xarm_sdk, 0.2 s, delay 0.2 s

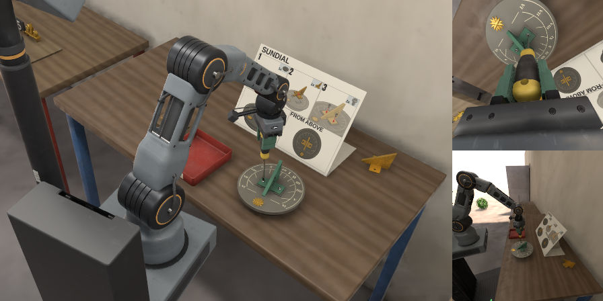R 478 -99 1055, 0 -1 -100, 72 69 0, 31. Base. Camera -531 -476 1982, 66 33 -67, 47 -88 3
arm.set_servo_cartesian([478.4, -98.7, 1055.1, -179.8, 0.4, 133.8])
arm.set_gripper_position(284)
base.move(0.0, 0.0, 0.0)

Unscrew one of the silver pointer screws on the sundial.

arm.set_servo_cartesian([477.7, -98.6, 1061.2, -179.9, 0.2, 140.3])
arm.set_gripper_position(6)
